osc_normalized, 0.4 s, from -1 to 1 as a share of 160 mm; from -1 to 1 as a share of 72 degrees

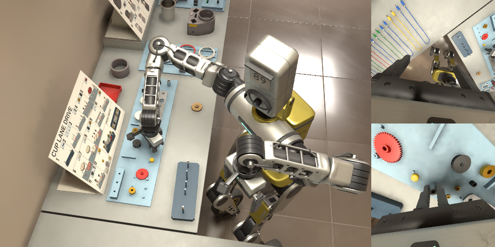R 360 -281 35, 0 0 -100, 8 -100 0, 17. L 331 231 474, 0 0 -100, 0 -100 0, 110. Base. Camera 714 584 1482, -30 -50 -81, -85 52 -1

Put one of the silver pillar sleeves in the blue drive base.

[0.000, -0.001, 0.061, 0.000, 0.000, 0.000, 1.00, 0.000, 0.000, 0.000, 0.000, 0.000, 0.000, -1.00, 0.000, 0.000, 0.000]
